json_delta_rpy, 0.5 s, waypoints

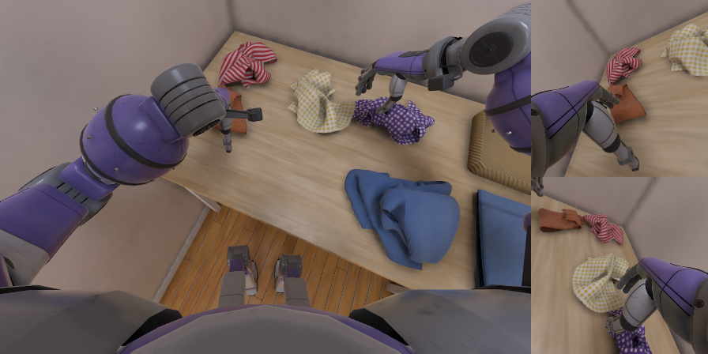R 488 -262 931, 0 0 -100, 87 50 0, 55, tips 15 12 124, 21 82 125, 4 82 125, -13 83 122. L 420 93 912, 0 0 -100, -99 -12 0, 96, tips 15 11 123, 21 -104 125, 4 -104 126, -12 -105 122. Base. Head 0 69. Camera 139 0 1297, 36 0 -93, 0 -100 0

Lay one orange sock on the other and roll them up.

{"right": {"position": {"x": 0.0, "y": -0.1, "z": -0.1}, "rotation": {"roll": -0.1, "pitch": 0.1, "yaw": 0.0}, "grip": 0.57, "thumb": {"thumb_x": 0.0, "thumb_y": 0.1, "thumb_z": 0.0}, "middle": {"middle_x": -0.3, "middle_y": 0.7, "middle_z": 0.0}}, "left": {"position": {"x": -0.1, "y": -0.1, "z": 0.0}, "rotation": {"roll": -0.1, "pitch": 0.0, "yaw": 0.0}, "thumb": {"thumb_x": 0.0, "thumb_y": 0.1, "thumb_z": 0.4}, "index": {"index_x": 0.0, "index_y": -0.1, "index_z": 0.0}, "middle": {"middle_x": 0.0, "middle_y": -0.2, "middle_z": 0.0}, "ring": {"ring_x": 0.0, "ring_y": -0.2, "ring_z": 0.0}}, "base": {"forward": 9.0, "left": 11.3, "turn_left": -6.0}, "head": {"pan": 0.0, "tilt": -0.1}}
